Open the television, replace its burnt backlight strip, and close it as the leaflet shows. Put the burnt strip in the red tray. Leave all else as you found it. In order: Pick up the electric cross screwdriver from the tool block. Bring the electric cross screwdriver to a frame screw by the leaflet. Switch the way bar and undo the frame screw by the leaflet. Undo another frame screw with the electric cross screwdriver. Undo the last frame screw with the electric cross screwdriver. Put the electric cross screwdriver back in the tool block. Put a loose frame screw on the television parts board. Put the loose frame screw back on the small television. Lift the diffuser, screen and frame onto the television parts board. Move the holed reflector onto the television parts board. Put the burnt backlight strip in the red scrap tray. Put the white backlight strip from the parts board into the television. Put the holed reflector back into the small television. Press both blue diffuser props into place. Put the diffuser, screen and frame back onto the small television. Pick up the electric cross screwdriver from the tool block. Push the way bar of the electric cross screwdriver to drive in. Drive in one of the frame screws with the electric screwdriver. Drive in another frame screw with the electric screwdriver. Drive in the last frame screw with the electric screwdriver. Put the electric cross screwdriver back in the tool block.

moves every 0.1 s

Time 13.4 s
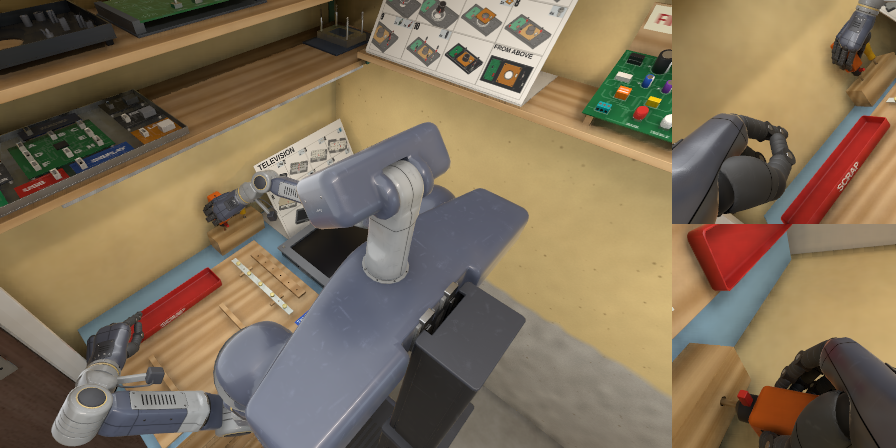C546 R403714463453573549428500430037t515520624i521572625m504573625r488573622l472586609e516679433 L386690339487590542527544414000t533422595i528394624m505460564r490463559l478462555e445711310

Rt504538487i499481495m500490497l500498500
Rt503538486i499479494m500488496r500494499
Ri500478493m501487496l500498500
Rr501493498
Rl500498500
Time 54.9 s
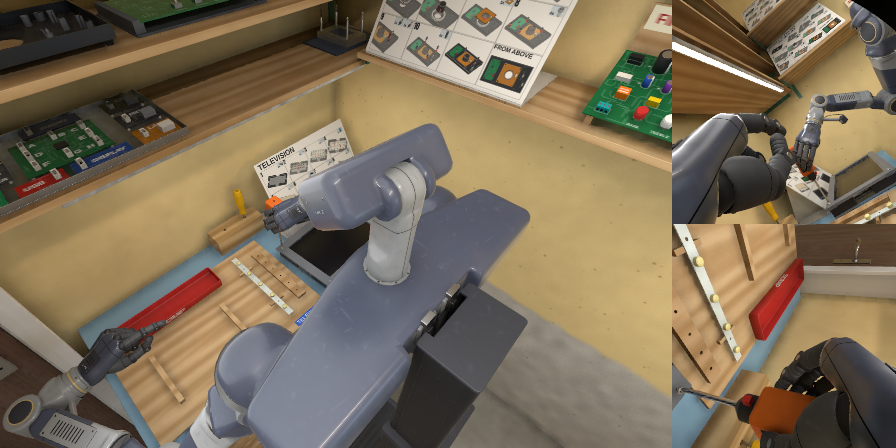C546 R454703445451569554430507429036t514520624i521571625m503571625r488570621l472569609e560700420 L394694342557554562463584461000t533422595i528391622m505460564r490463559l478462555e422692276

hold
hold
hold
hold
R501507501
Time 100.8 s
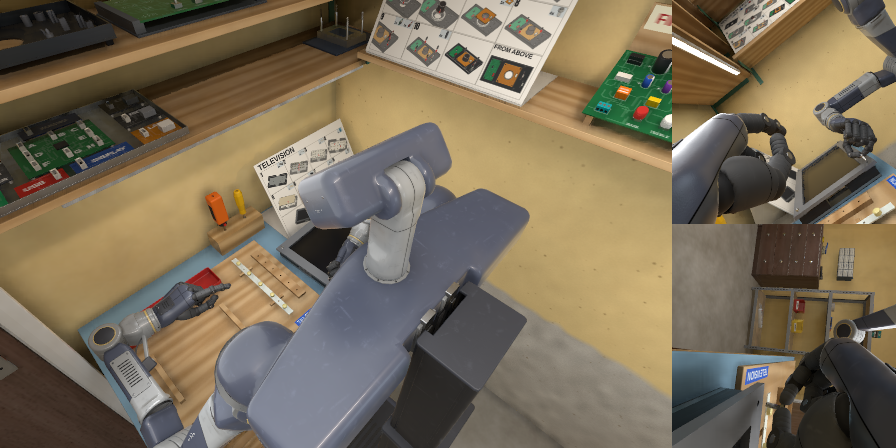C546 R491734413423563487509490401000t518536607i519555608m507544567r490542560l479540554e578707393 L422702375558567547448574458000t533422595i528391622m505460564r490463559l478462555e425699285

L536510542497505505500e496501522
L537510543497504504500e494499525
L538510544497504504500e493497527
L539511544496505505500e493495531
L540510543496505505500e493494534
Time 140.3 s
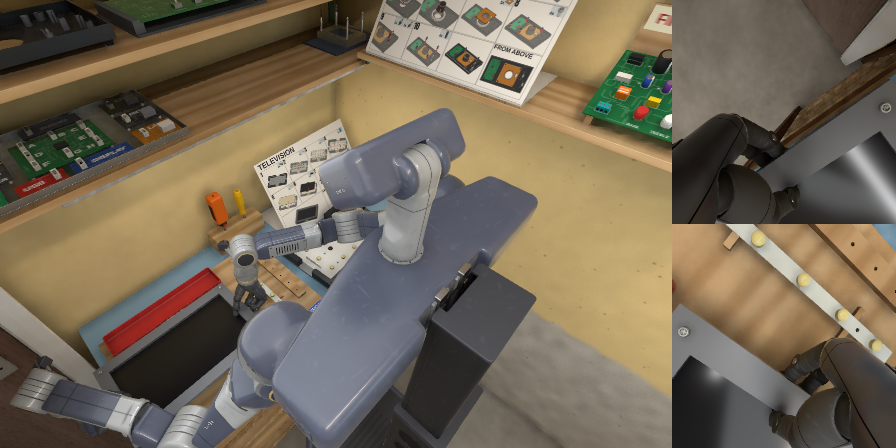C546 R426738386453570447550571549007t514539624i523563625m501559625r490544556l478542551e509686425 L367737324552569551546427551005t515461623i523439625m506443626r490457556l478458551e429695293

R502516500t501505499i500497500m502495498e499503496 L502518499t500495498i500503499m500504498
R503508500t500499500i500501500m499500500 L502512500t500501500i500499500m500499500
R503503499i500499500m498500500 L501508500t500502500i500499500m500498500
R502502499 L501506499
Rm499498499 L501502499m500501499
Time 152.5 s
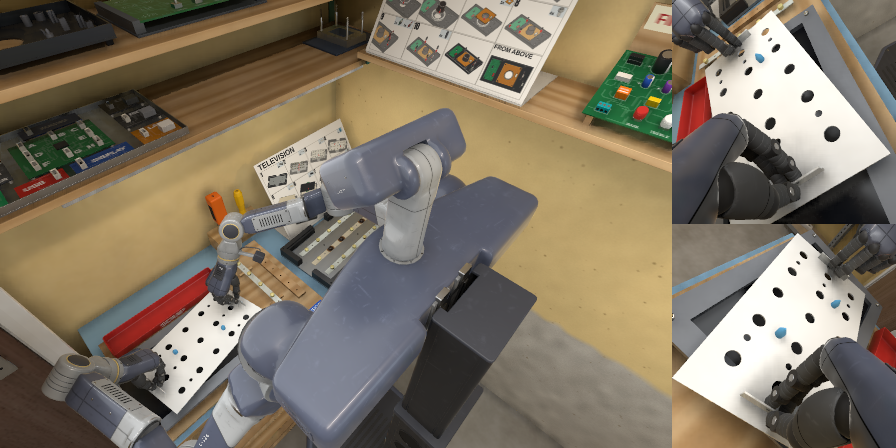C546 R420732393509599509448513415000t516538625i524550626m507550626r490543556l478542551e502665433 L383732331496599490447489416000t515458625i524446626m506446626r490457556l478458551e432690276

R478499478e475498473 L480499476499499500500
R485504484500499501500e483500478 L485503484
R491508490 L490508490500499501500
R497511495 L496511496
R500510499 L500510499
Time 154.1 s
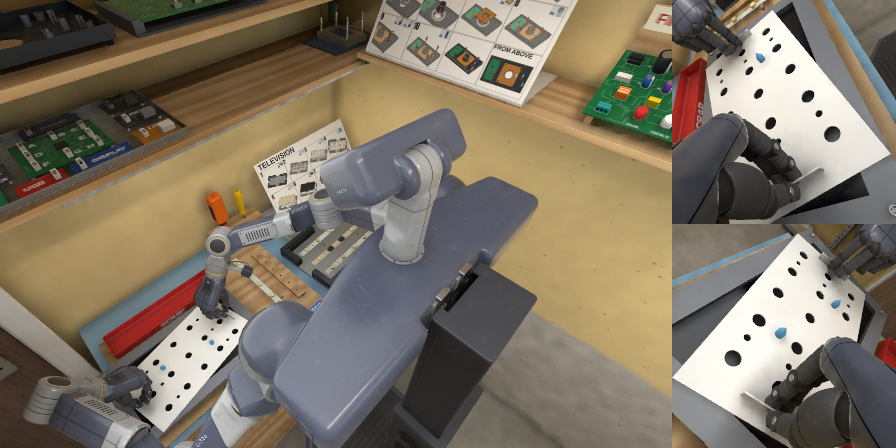C546 R414737386509599509449512415000t516538625i524550626m507550625r490543556l478542551e494667423 L377736324496599490449489415000t515458625i524446626m506446626r490457556l478458551e430688276

R502502500 L501501500t502482493
Ri497490496m499496498 L501502500
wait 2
R502500500t501510497i498495498m500498499 L501500500t501491497i499504499m500503499
R502499500t500501500i499500500m501500500 L501499500t499500500i500500501m500501500
Rt500499500i500502500m500502500 Lt500501500i500498500m500498500
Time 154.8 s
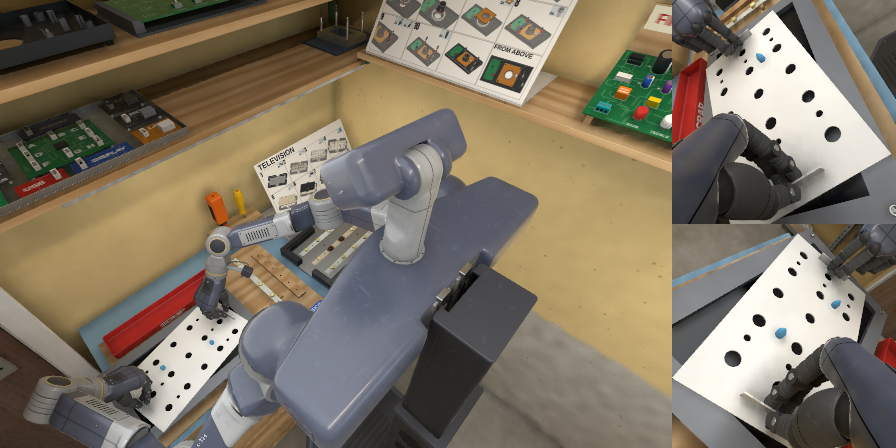C546 R414737386509599509449512415000t516536625i525550626m507551626r490543556l478542551e494667422 L377736324496599490449489415000t515460625i524445627m506446626r490457556l478458551e430688276

Rt500498500i500503500m500503500 Lt500503500i500497500m500497500
R502499501t500497500i501506501m500504500 L501499500t500503499i500495499m500496499
R502497501t500493499i500510500m500509500r500499502l500499501 L501496500t500509499i501490500m500493499r500501502l500501501
R501486500t500490499i499517499m500513500r500500504l500498505 L501486500t500512499i500488499m500490499r500501504l500500503
R502474501500501500500t500494499r500498506l500499504 L502475502t500509500i500493499m500493500l500501504e494491496
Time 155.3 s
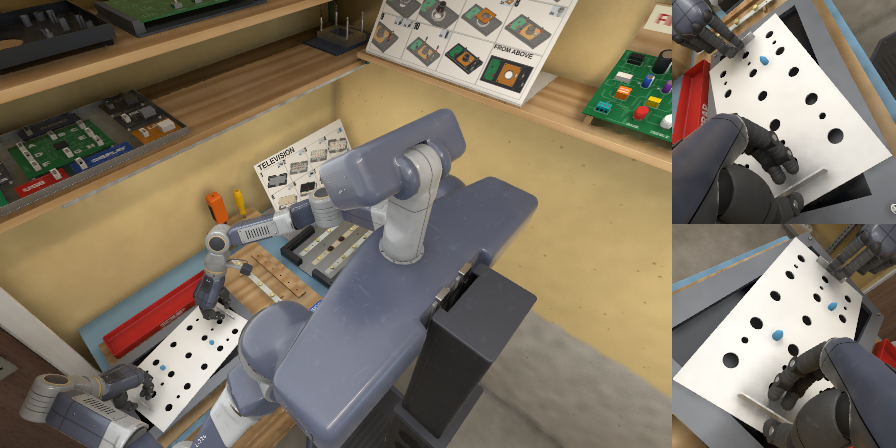C546 R414733386509599509449512415020t516528624i524564625m506562625r490543559l478540553e494666423 L377733324496599489449489415019t516470624i524434626m506436625r490459559l478459553e430688275

R510468508500506501500i499507500r500499503l501498504 L509469507r500501507e495491496
R521470518500512501500i500500501r500497504l501499504 L516468514i500501500r500501505l501502505e497495498
R533481531500520502500t499501500r500498503l501499504e540489545 L521470520r500501505l501502503
R543494540500527502500i500498500r500499503l500500503e553493547 L522474521l501501503
R548502544500531503500r500500502e561496542 L518481517
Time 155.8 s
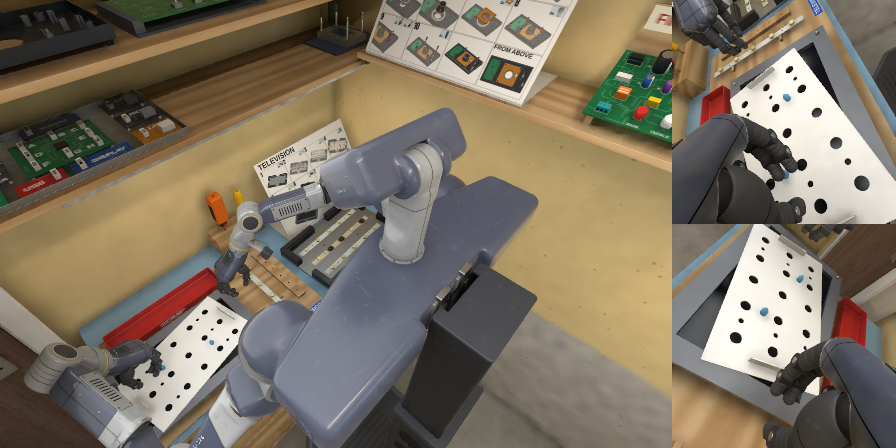C546 R430723401508599507422511438023t515528624i524566626m506566625r490540564l479539559e512660443 L385717332496599489449488415023t515472625i524434625m506434625r490460566l479461558e429686274

R550504544500532503500l500500501e564496534 L513488512l500500501e497497500
R550502543499532502500r500500501e564495526 L507494506l500500501e497496499
R550500544499532502500e564496518
R551499546500532502500
R552499548500532502500
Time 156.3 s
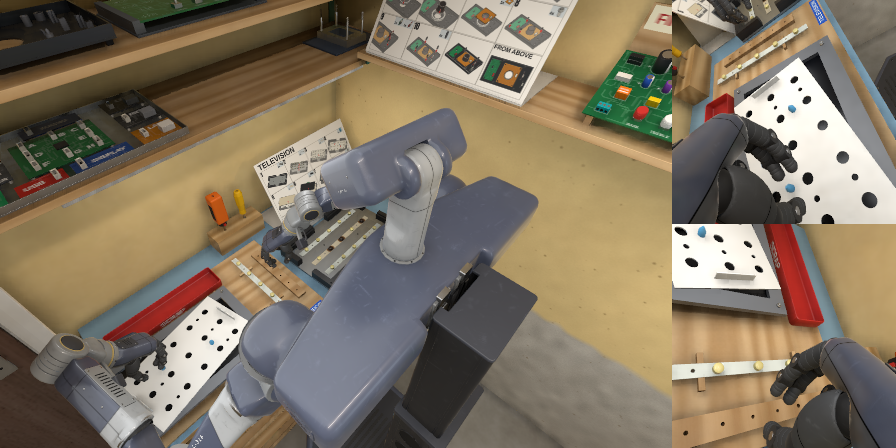C546 R457724426505600502400505493023t515528624i524566626m506566625r490540566l479539559e548658456 L387715335496599489449489415023t515472625i524434625m506434625r490460566l479461559e428685274

R552501547500532502500
R551502546500532502500e561510488
R551503546500532502500e557509483
R552504546500531502500e553511477
R549506544501528501500e546510476 L501499499
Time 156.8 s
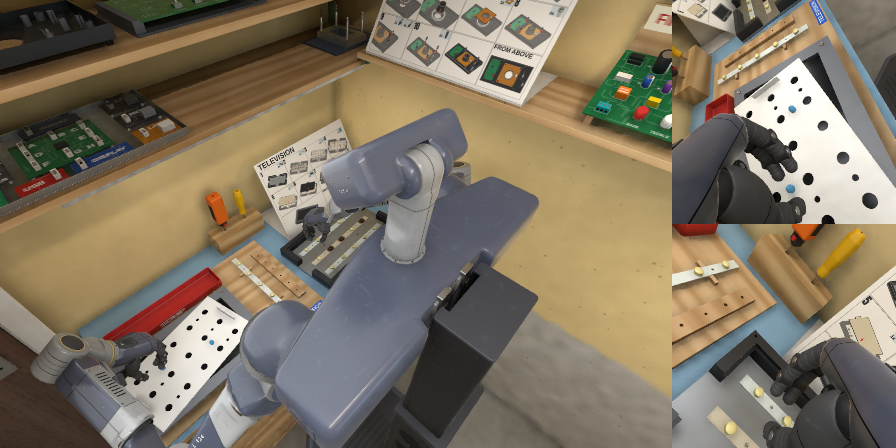C546 R485725451500600500414500551023t515528624i524566626m506566625r490540566l479539559e583664448 L388715335496599489449489415023t515472625i524434625m506434625r490460566l479461559e428685274

R546508541501523501500e537505477
R539512537500514501500
R533516531500506500500
R524514522
R515509514
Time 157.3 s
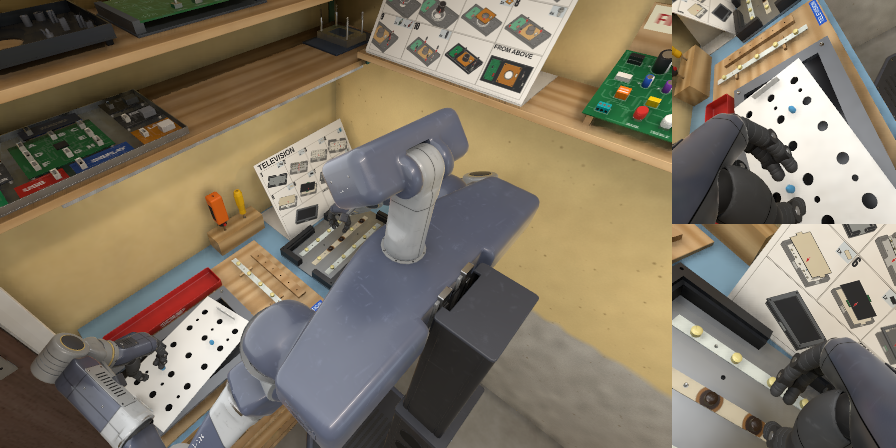C546 R502732467500600500424499565023t515528624i524566626m506566625r490540566l479539559e598665438 L388715335496599489449489415023t515472625i524434625m506434625r490460566l479461559e428685274

R507504506
hold
R501499499
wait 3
L501500500
hold
L502499500
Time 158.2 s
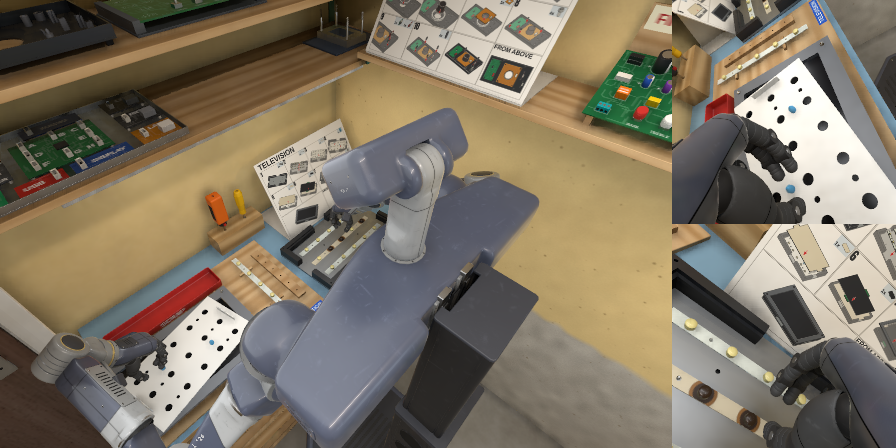C546 R503733468500600501424499565023t515528624i524566626m506566625r490540566l479539559e599664437 L388715335496599489449489415023t515472625i524434625m506434625r490460566l479461559e428685274

hold
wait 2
Rt500499500i500502500m500499500
Rt500490502i499512502m499492494 L500500500
Rt500476502i497526502m499479476
Rt500468500i494531499m499478459
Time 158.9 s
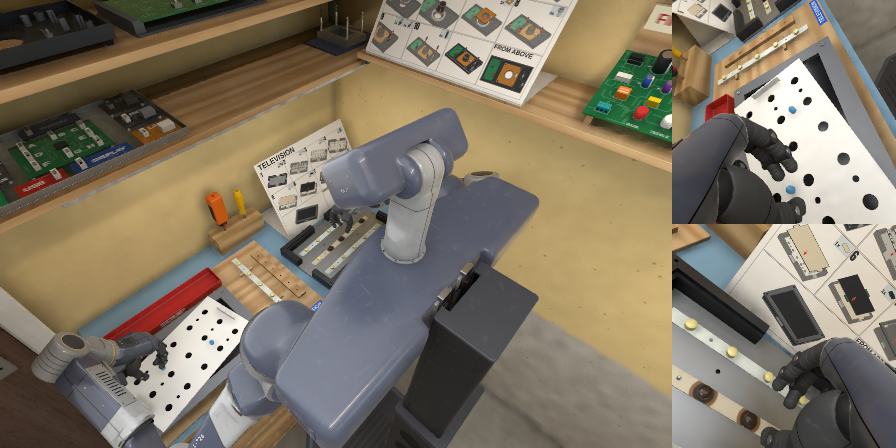C546 R503733468500600501424499565033t515519626i523578628m505556617r490540566l479539559e599664437 L388715335496599489449489415023t515472625i524434625m506434625r490460566l479461559e428685274

Rt500469497i495528496m501488463
Ri494516496m501499475
Rm501500488
Rm500500494
hold
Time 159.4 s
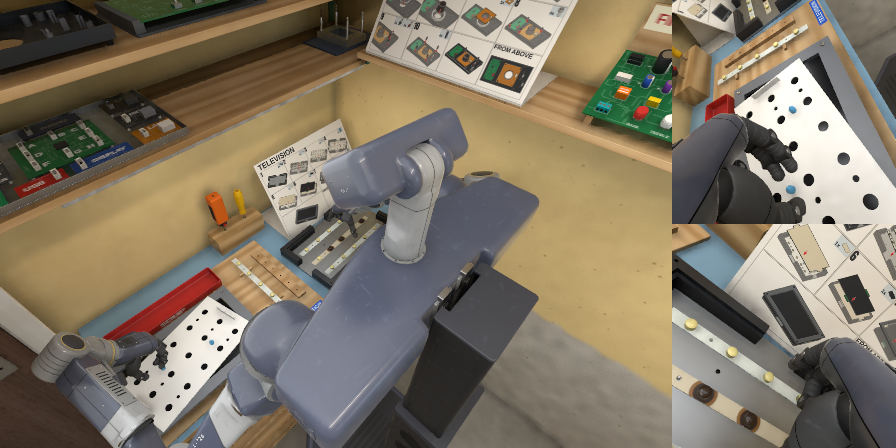C546 R503733468500600501424499565072t515488623i515606624m506543576r490540566l479539559e599664437 L388715335496599489449489415023t515472625i524434625m506434625r490460566l479461559e428685274

R501503499t501508502i500492502m500500499
R501508498t501511502i500488502
R501512498t500514501i500488501
R501514498t500511498i500488495
R501514499t500509493i500489489
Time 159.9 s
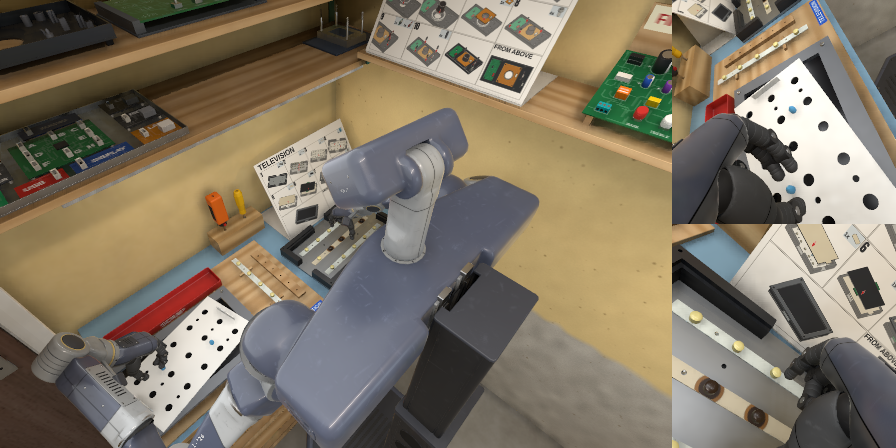C546 R503738468500600501424500565050t515502625i515591625m506543575r490540566l479539559e599667436 L388715335496599489449489415023t515472625i524434625m506434625r490460566l479461559e428685274

R501514498t500510487i501487483e496506500
R501515499500500499500t501510484i501490487e496506501
R501518499t501511488i501490493e495510499
R500518499t501512493i501491498
R500514500t499503498i500499499m500500499
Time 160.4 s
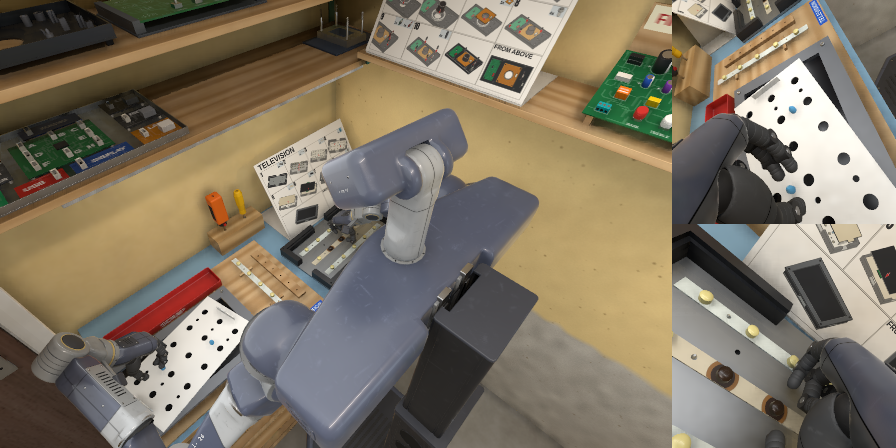C546 R503747467501600500424500565024t517519607i517572608m506543575r490540566l479539559e597672435 L388715335496599489449489415023t515472625i524434625m506434625r490460566l479461559e428685274

R500509499t500502499i500497500
R501505499t500501500i500495500
Ri501495500
Rt501504500i501495500m500500501
Rt501504500i501495501
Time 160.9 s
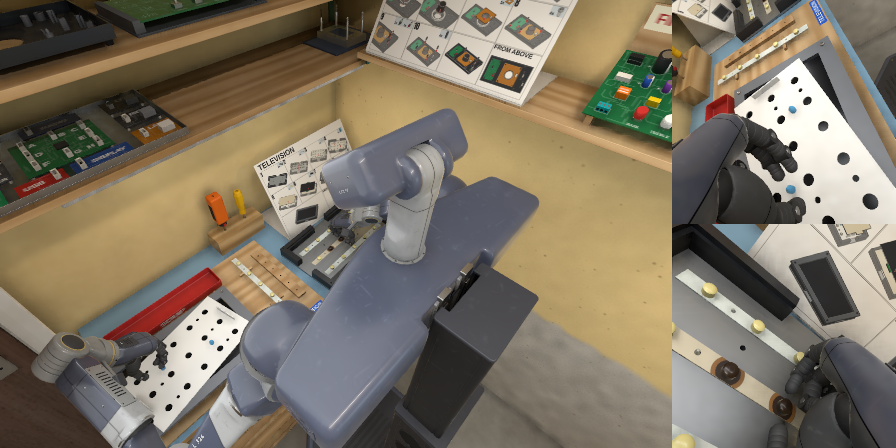C546 R503749467501600500424500565017t516523606i518567607m506543574r490540566l479539559e597674435 L388715335496599489449489415023t515472625i524434625m506434625r490460566l479461559e428685274

Rt501504500
Rt500503500i500496501
Rt500503500i500495500
Rt500504500i500495500
Rt500504500i500495500
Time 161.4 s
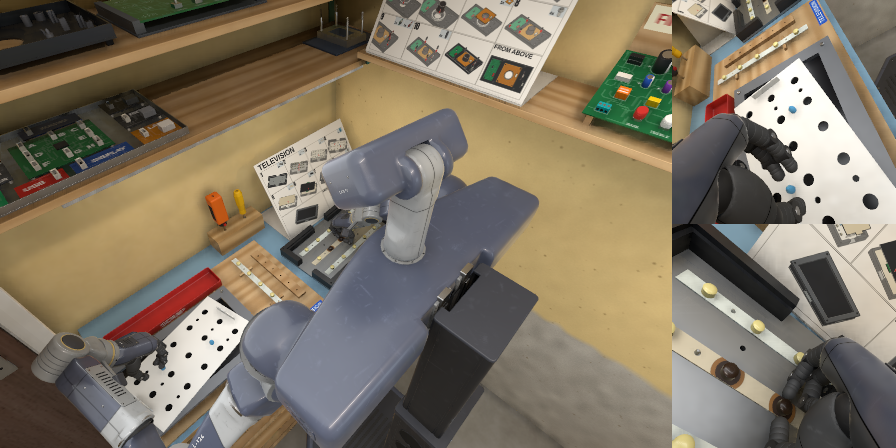C546 R503749467500600501424500565008t517529607i518560608m506543575r490540566l479539559e597674435 L388715335496599489449489415023t515472625i524434625m506434625r490460566l479461559e428685274

Rt500504500i500501500
Rt500504500i500501500
Rt500500499i500498499
R501500499t501501499i501495499m500500498r500501499l500500499
R501498500t501503497i501492497m500500497r500500497l501500497
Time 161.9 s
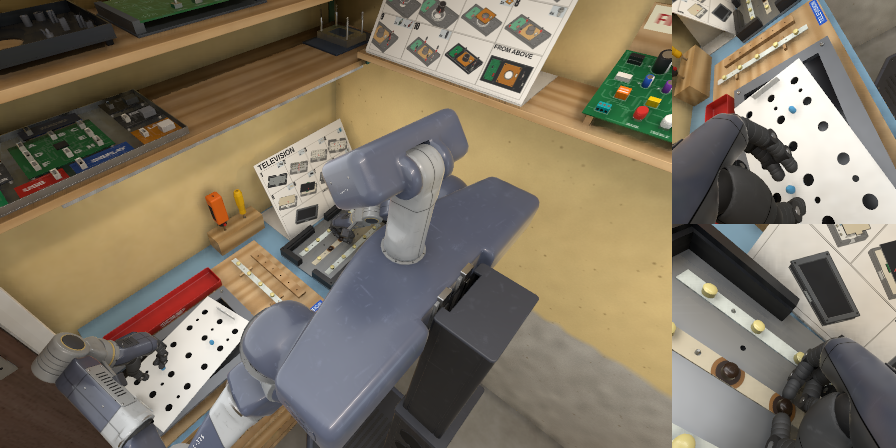C546 R503749467500600501424500565006t517531606i518560608m506543574r490540565l479539559e597674435 L388715335496599489449489415023t515472625i524434625m506434625r490460566l479461559e428685274

R502497499t501505498m500500497
R502495499m500500497r500500497
R502492499m500500497r500500497l501500497
R501487499m500500497
R500481499m500500497r500500497
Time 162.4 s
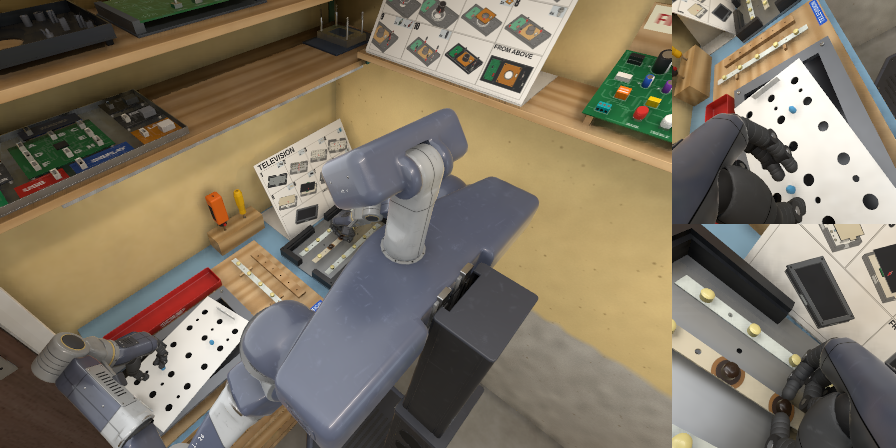C546 R503746467501600500424500565005t518532607i518560608m506544569r491540561l480539555e597672435 L388715335496599489449489415023t515472625i524434625m506434625r490460566l479461559e428685274

R500475500t500505497m500500497r500500497l500500498
R500470500
R501469500m500500497r499501498l500501498e503479507
R501474499e502481506
R500481498e501488504
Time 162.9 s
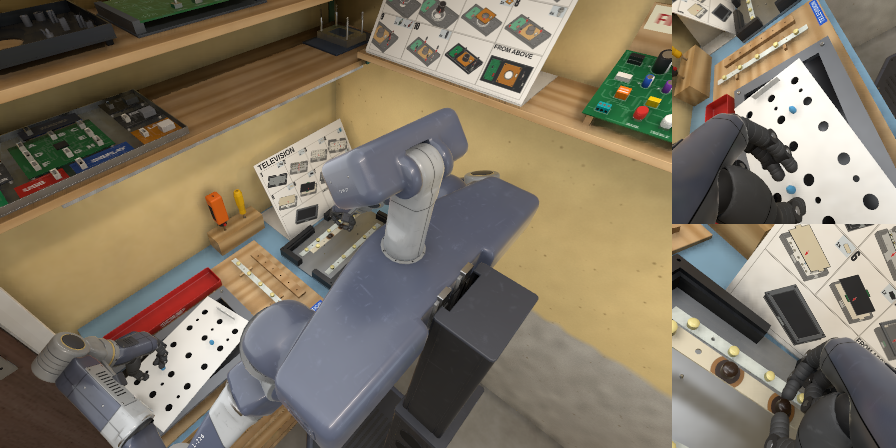C546 R503731467501600501424500565005t518532607i518560608m507544565r490540558l479540552e599663438 L388715335496599489449489415023t515472625i524434625m506434625r490460566l479461559e428685274

R500491499m500501498r500501499l500501499e501495502
Re499498502
hold
Rr500502499l500501499
R501499499
hold
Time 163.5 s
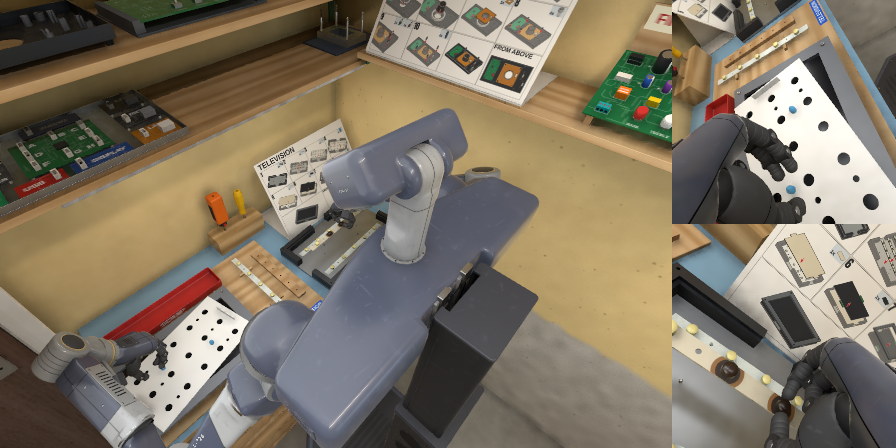C546 R503729467501600500424500565006t518532607i518560608m507545563r490542556l478542551e599661438 L388715335496599489449489415023t515472625i524434625m506434625r490460566l479461559e428685274

B500506500
B499518500
B499532500
B498543500
B498552500
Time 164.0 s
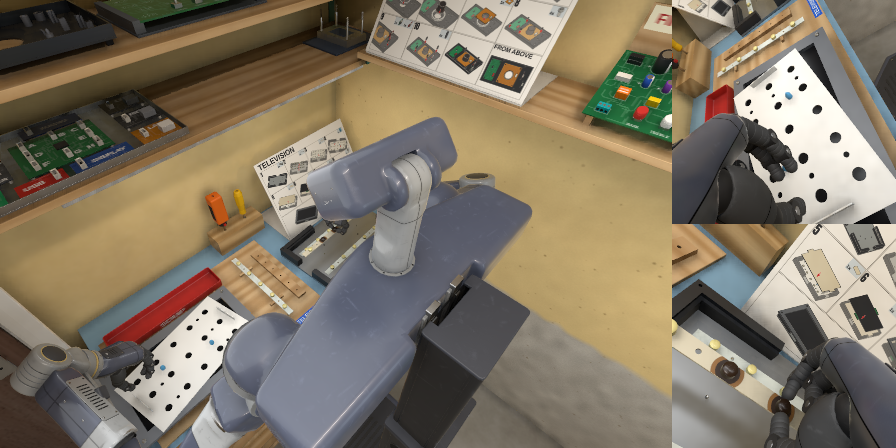C546 R495729459500600500424500565006t518532607i518560608m507545563r490543556l478542551e591661429 L380715327496599489449488415023t515472625i524434625m506434625r490460566l479461559e420685265

B498556500
B498556499
B498551499
B499543500
B499532500
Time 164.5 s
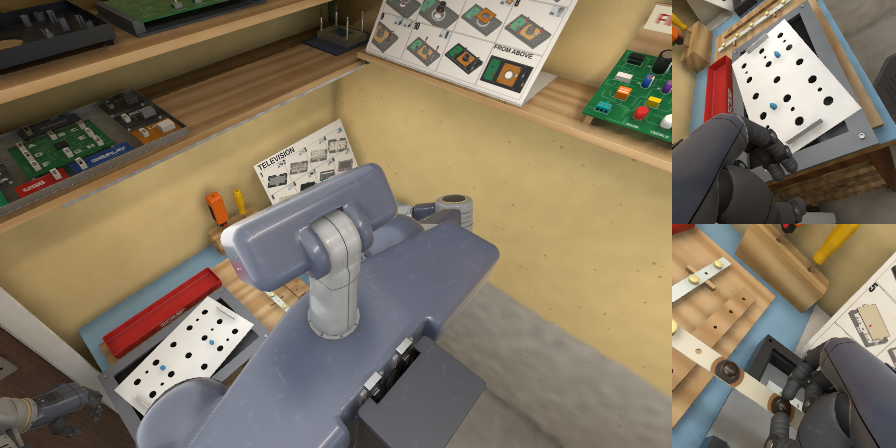C546 R475729436501600501424500565006t518532607i518560608m507545563r490543556l478542551e572661408 L360716304496599490449489415023t515472625i524434625m506434625r490460566l479461559e401685244

B499518500
hold
R504501502499500501500
hold
Rt499505497
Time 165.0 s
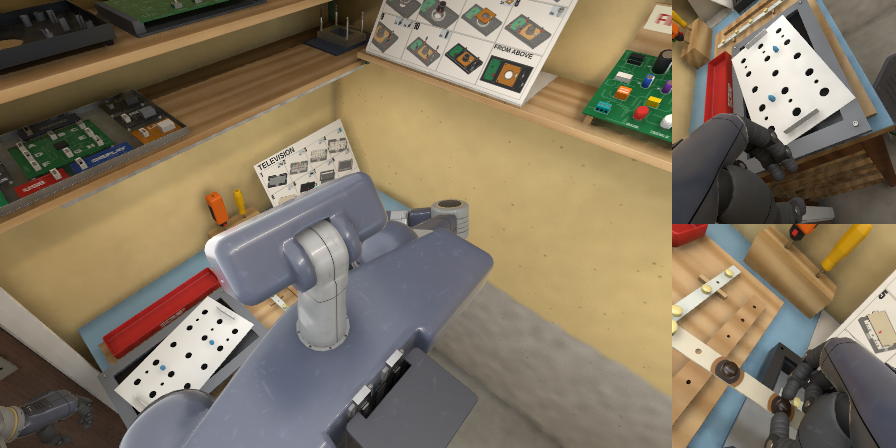C546 R474730434500600500424500565006t518532607i518560608m507545563r490543556l478542551e570661405 L358715302496599489448489415023t515472625i524434625m506434625r490460566l479461559e398685241

hold
hold
hold
hold
L502499500
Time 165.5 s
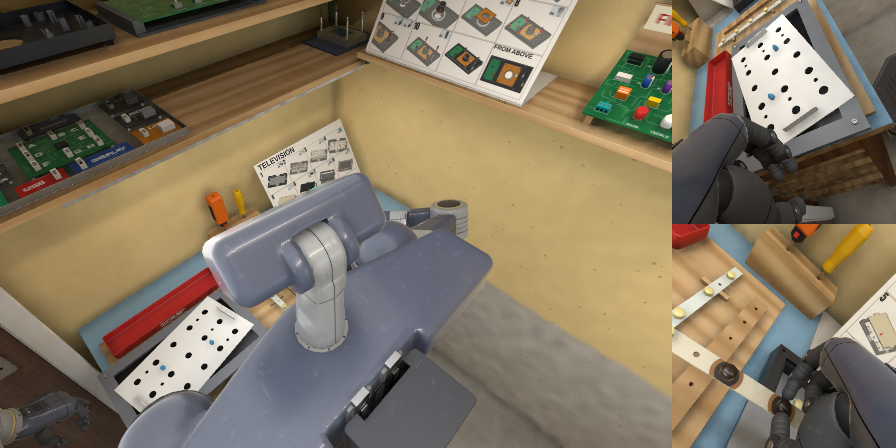C546 R473729433500600500424500565006t518532607i518560608m507545563r490543556l478542551e569661405 L357715302496599489449489415023t515472625i524434625m506434625r490460566l479461559e398685241

hold
R496499498
R488498495
R477497491
R467497486
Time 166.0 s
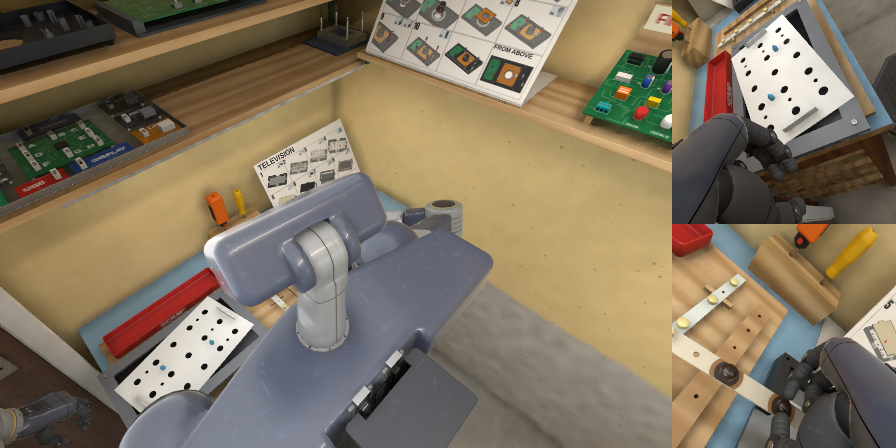C546 R467729432500600500424500565006t517532607i518560608m507545563r490543556l478542551e565664407 L357715302496599489449489415023t515472625i524434625m506434625r490460566l479461559e398685240

R459497483e463514518
R455497481e455512519
R451497479e450511518
R448498479e444510515
R447498479e442509510
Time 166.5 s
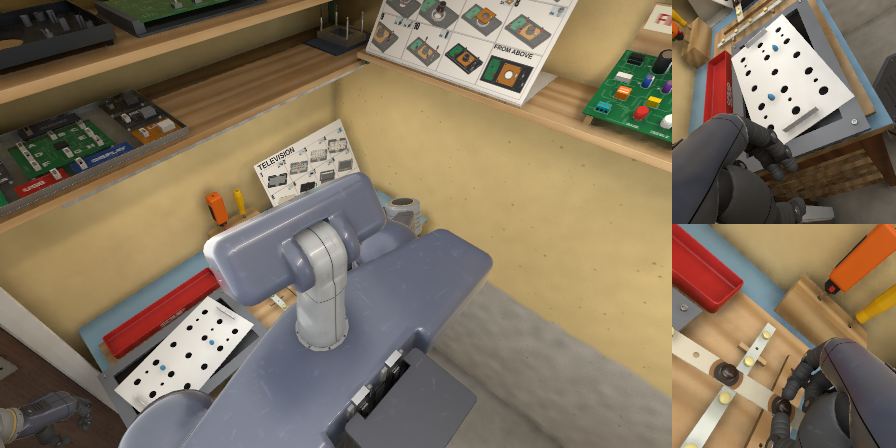C546 R442728422501600500424501565006t517532607i518560608m507545563r490543556l478542551e540670417 L357715302496599489449489415023t515472625i524434625m506434625r490460566l479461559e398685240

R449498479e443506506
R450499480501501501500e443504502
R449498481e443501498
R449498481500501500500e443499493
R450500481500501500500e446498489
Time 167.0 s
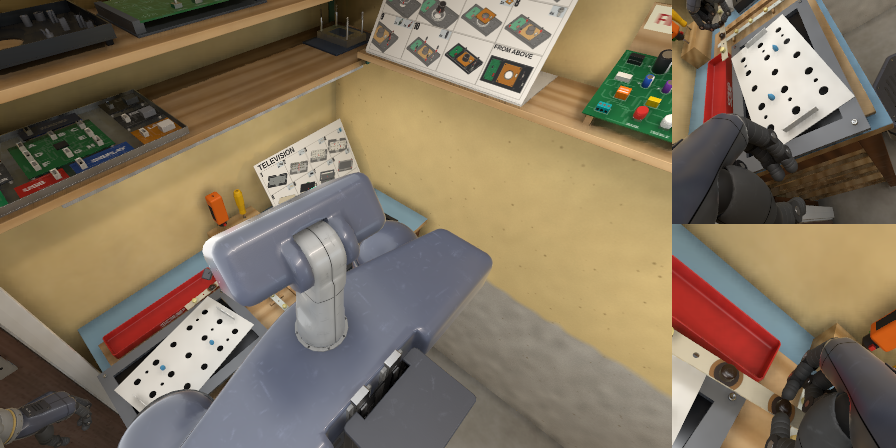C546 R413727411501600500425501566006t517532607i518560608m507545563r490543556l478542551e509672417 L357715302496599489449489415023t515472625i524434625m506434625r490460566l479461559e398685240

R450501480500502501500e446497484
R448500480e446495480
R448500481501501501500e447493475
R451500481501501501500e451493471
R456501482e456494469
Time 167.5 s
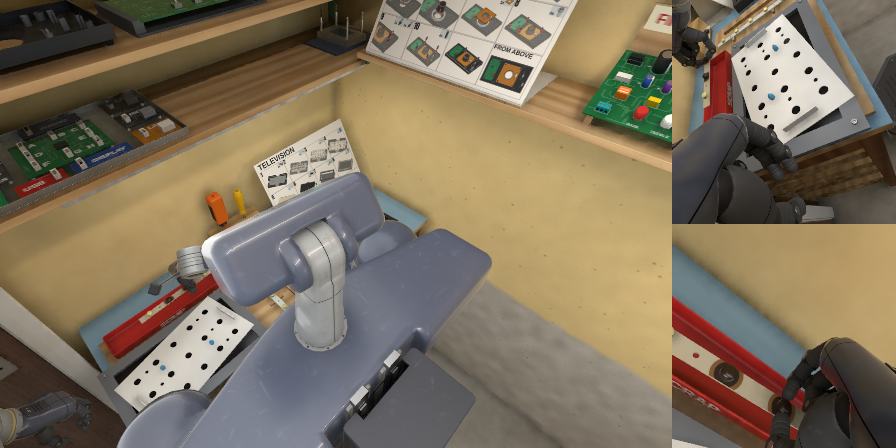C546 R384728401501600500427501568006t517532607i518560608m507545563r490543556l478542551e480669405 L357715301496599489449489415023t515472625i524434625m506434625r490460566l479461559e398685240

R461504485500501501500e462495468
R469510490e470498469
R481520494e480504474
R491526498e489508480
R497525500
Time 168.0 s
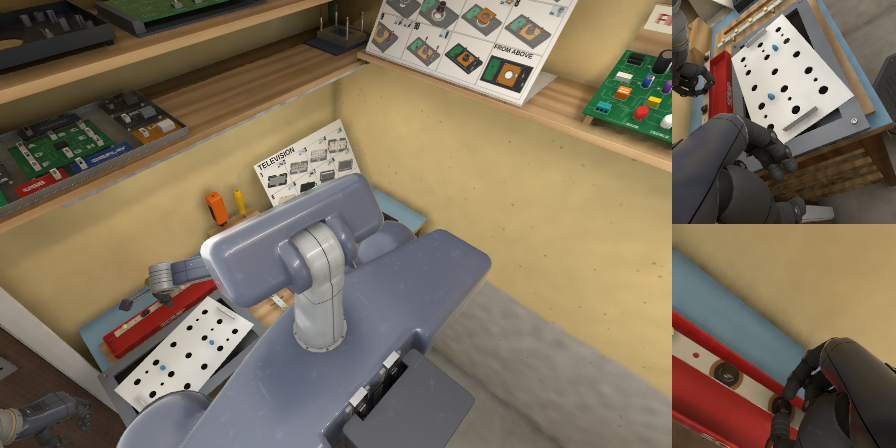C546 R369737395501600500428501569006t517532607i518560608m507545563r490543556l478542551e465669390 L357715301496599489449489415023t515472625i524434625m506434625r490460566l479461559e398685240

R500519501
R501514501
R501508500 L501499500
R502503500
hold
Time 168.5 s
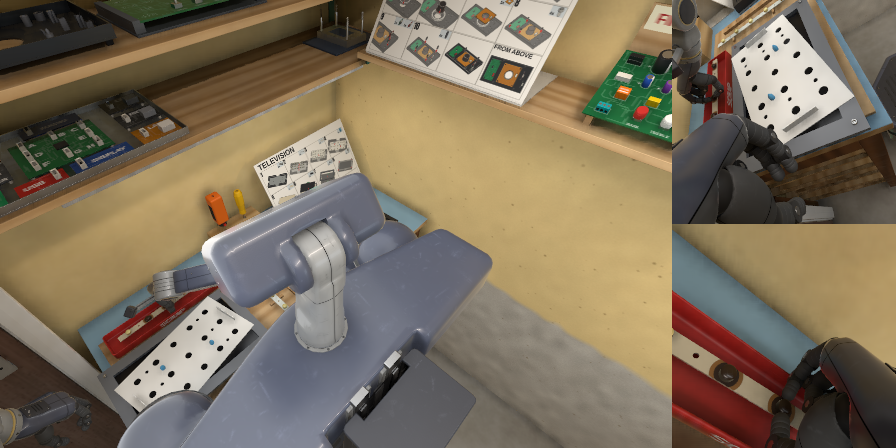C546 R369743395500600500428500569006t517532607i518560608m507545563r490543556l478542551e464671387 L357715301496599490449489415023t515472625i524434625m506434625r490460566l479461559e398685240

hold
R502500500t499504498
R502499500t500501499i501498499
Rt500499500i500501500
R503498500t501498500i500502500
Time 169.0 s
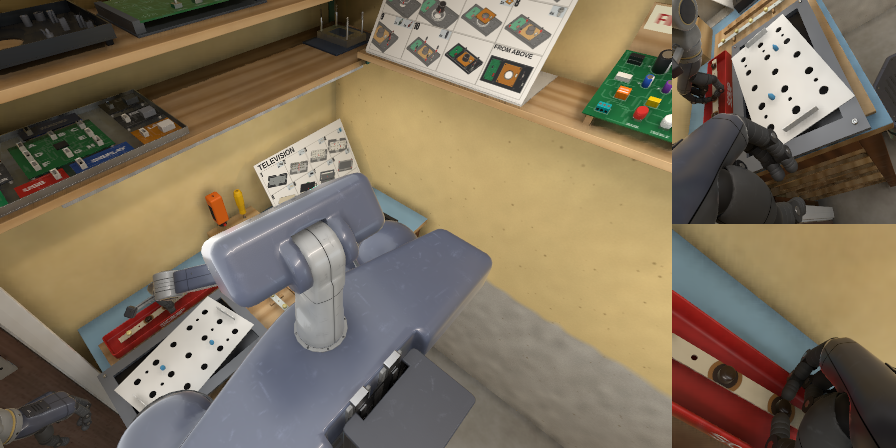C546 R369743395500600500428500569006t517531607i518560608m507545563r490543556l478542551e465672387 L357715302496599489449489415023t515472625i524434625m506434625r490460566l479461559e398685241

Rt500496501i499504500
R502497500t500494500i499508500m500499503r500499502l500499501
R502487500m500500506r500497503l500498505
R503476500t500498499m500500506r500498506l500499504
R510469503500495500500m500500506r500499504l501498504
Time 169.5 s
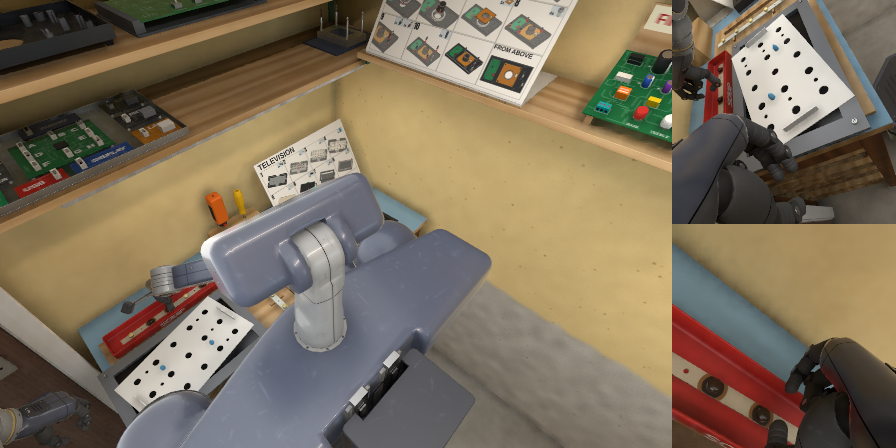C546 R369736395500600500427500568016t518525607i517568608m507544569r490540560l478540555e466670390 L357715302496599489449489415023t515472625i524434625m506434625r490460566l479461559e398685240

R520468506500488500500m500499505l501499504e524492534
R535479512500478500500m500499504r500500502l501499504e542498544
R548492516500469500500m500500503e557505545
R557499518499464500500i500499499r500500502e566508540
R559500518499462500500r500500502l500500501e565503532
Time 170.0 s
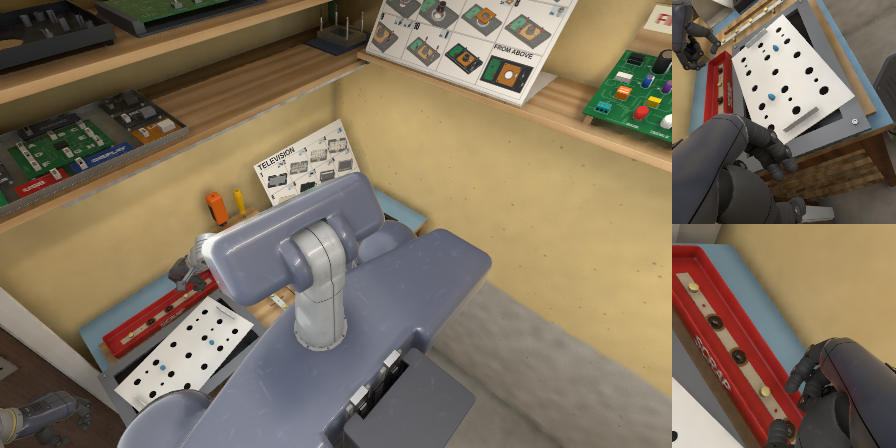C546 R392729403500600501403500524015t518526607i517568608m507544574r490540564l479539559e491670412 L357715302496599489449489415023t515472625i524434625m506434625r490460566l479461559e398685240

R556500517499463499500r500500502e557497523
R552499516499465499500r500500502e548497514
R550499517499466500500e542503507
R551500518499466500500e537507502
R551499518499466500500e529507499
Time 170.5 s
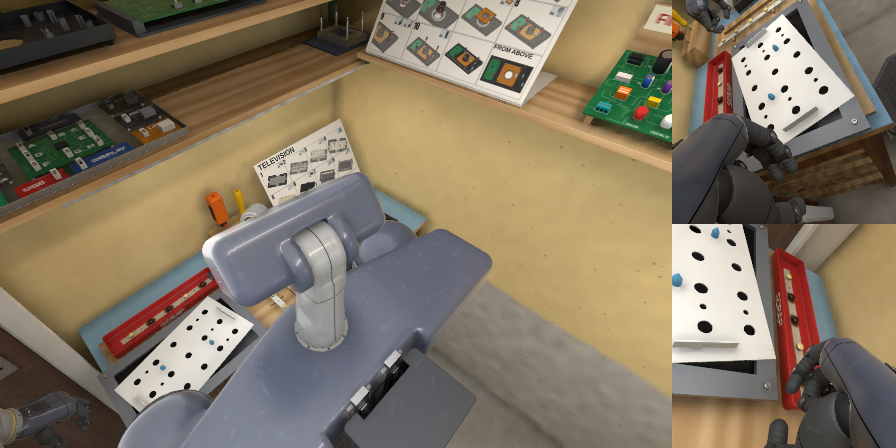C546 R420729412500600501408501461015t518526606i517568607m507544574r490540566l479539559e518671419 L357715302496599490449489415023t515472625i524434625m506434625r490460566l479461559e398685240

R550499517499466500500e522504499
R543504513499471500500
R530514508499480500500
R518521503499488499500
R508521501500495499500
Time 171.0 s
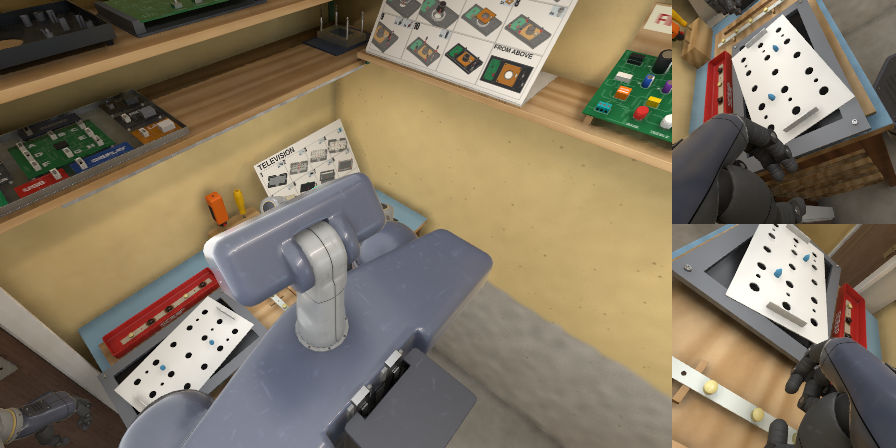C546 R436735417500600500430500429015t518526606i517568607m507544574r490540566l479539559e526675417 L357715302496599489449489415023t515472625i524434625m506434625r490460566l479461559e398685240

R502514500
R501506500
hold
hold
R500508499t500499500i500501500
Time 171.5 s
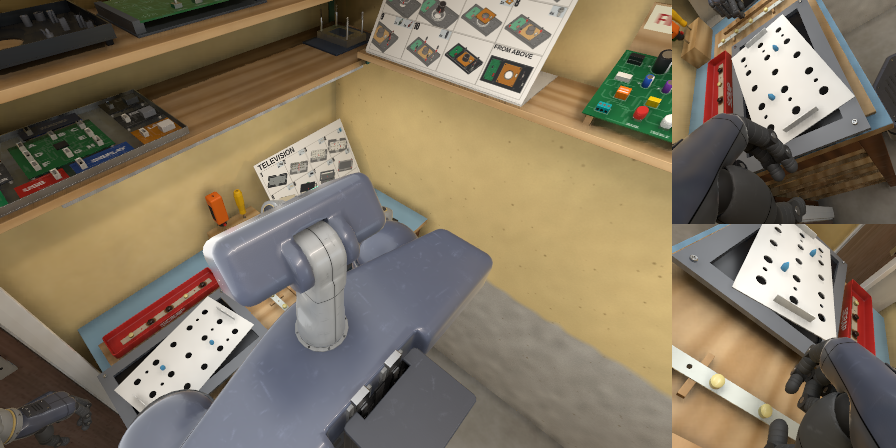C546 R436738417500600500430500429015t518526606i517568607m507544574r490540566l479539559e525676416 L357715302496599489449489415023t515472625i524434625m506434625r490460566l479461559e398685240

R500516499e494504498
R500519499
R500516500500499501500
R501513499
R501508499t500504500i500496500
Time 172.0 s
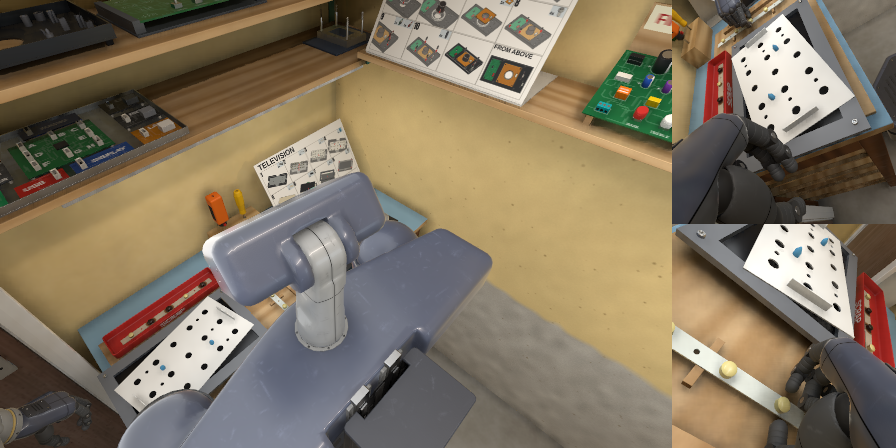C546 R436747417500600500431500428016t518525606i517569607m507544574r490540566l479539559e523680414 L357715302496599489449489415023t515472625i524434625m506434625r490460566l479461559e398685240

R501505499t500505500
R501503500i501495500
R501501500t500503500i501495500
Ri501495500
Rt500502500i500495500
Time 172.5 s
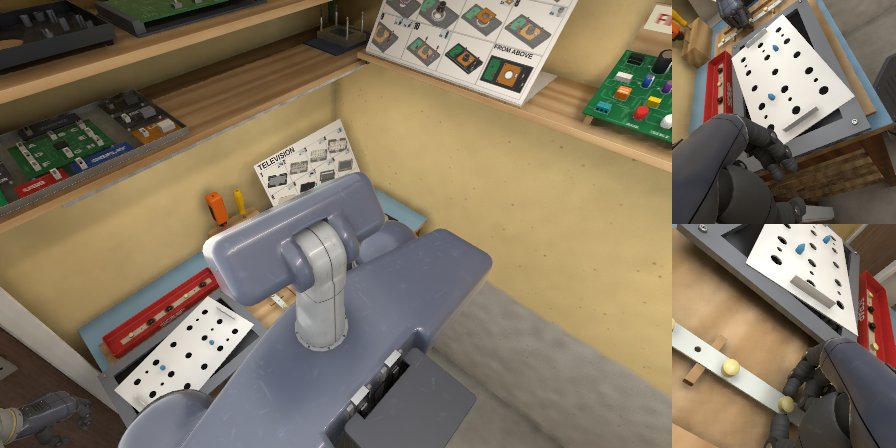C546 R436748417500600500431500428007t518530607i518561608m507544574r490540566l479539559e523680414 L357715302496599489449489415023t515472625i524434625m506434625r490460566l479461559e398685240

Rt500502500i499500500
Rt500500499i500499499
Rt500502498i501497498m500500497r500500498l500501498
Rt500504497i501494497r500500497l501500497
Rm500500497
Rt501505498i501494498m500500497r500500497l501501497
Rt501504499i501495499m500500497r500500497l501500498
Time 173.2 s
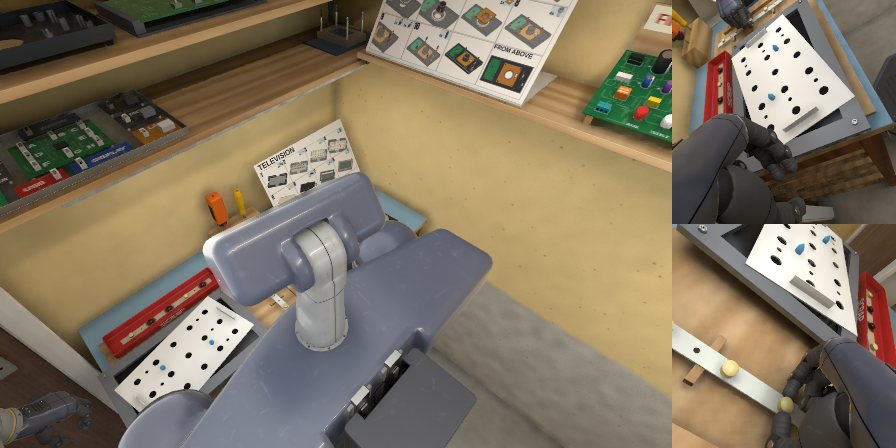C546 R436748417499600500431500428004t518532605i518560607m507544571r491540563l479539556e523680414 L357715302496599489449489415023t515472625i524434625m506434625r490460566l479461559e398685240

Rt500501500i500497499m500500497l500500498
R501499499m500500497r499501498l500500498
R501497499
R501494500
R501491500
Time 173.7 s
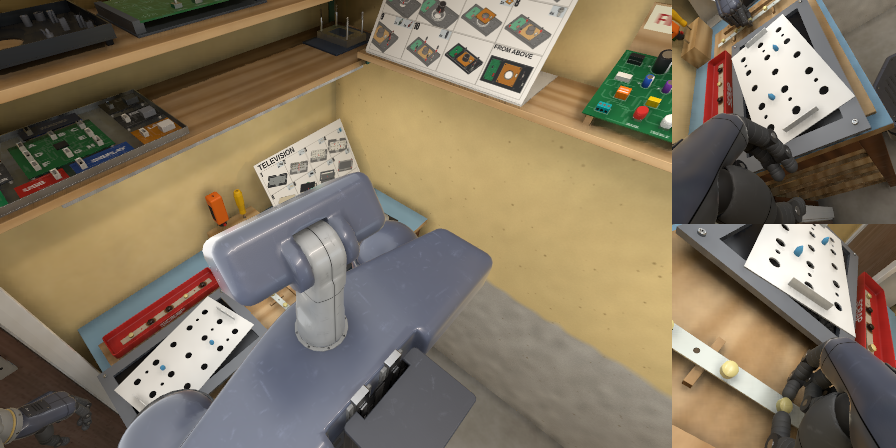C546 R436747417500600500431500428004t518533606i518560607m507544567r490541560l479540554e523680414 L357715302496599489449489415023t515472625i524434625m506434625r490460566l479461559e398685241

R501488499
R501485499
R501481499e502489506
R501478499
R501480499
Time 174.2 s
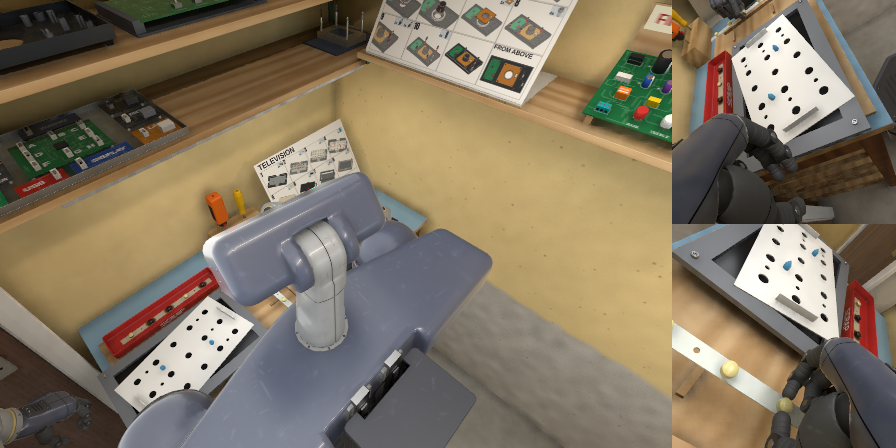C546 R436738417500600500431500428004t518533606i518560607m507544567r490541559l479540554e525676416 L357715302496599489449489415023t515472625i524434625m506434625r490460566l479461559e398685240

R501484499
R500490500
hold
R501500499
hold
